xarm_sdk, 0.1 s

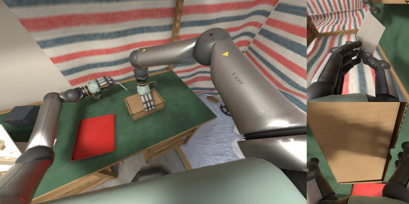R 596 -28 820, 0 0 -100, -96 -29 0, 126, tips 0 -98 129, 23 96 133, 0 96 133, -23 96 133. L 706 161 916, 45 -89 -6, 13 13 -98, 0, tips 0 9 143, 23 -1 146, 0 -4 147, -23 2 144. Base. Head -10 50. Camera 132 -12 1351, 63 -11 -77, -17 -99 0
right.set_servo_cartesian([596.3, -28.4, 820.3, 179.9, 0.1, -73.0])
right.set_gripper_position(850)
right.move_thumb(0.0, -98.3, 128.9)
right.move_index(23.0, 95.7, 132.7)
right.move_middle(0.0, 95.5, 132.8)
right.move_ring(-23.0, 95.6, 132.7)
left.set_servo_cartesian([705.9, 161.0, 915.9, -93.3, 9.8, -153.7])
left.set_gripper_position(0)
left.move_thumb(0.0, 8.9, 143.3)
left.move_index(23.0, -1.1, 145.5)
left.move_middle(0.0, -4.2, 146.6)
left.move_ring(-23.0, 2.4, 143.6)
base.move(0.0, 0.0, 0.0)
head.move(-9.9, 50.0)

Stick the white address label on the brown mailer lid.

right.set_servo_cartesian([596.4, -28.2, 807.6, 180.0, 0.1, -73.0])
right.move_thumb(0.0, -98.7, 128.7)
right.move_index(23.0, 96.8, 132.1)
right.move_middle(0.0, 96.8, 132.0)
right.move_ring(-23.0, 97.6, 131.9)
left.set_servo_cartesian([706.0, 160.9, 915.7, -93.3, 9.8, -153.7])
left.set_gripper_position(4)
left.move_thumb(0.0, 1.1, 139.9)
left.move_index(23.0, 0.7, 144.9)
left.move_middle(0.0, 7.6, 140.8)
left.move_ring(-23.0, 2.8, 143.4)
base.move(0.0, -0.2, 0.0)
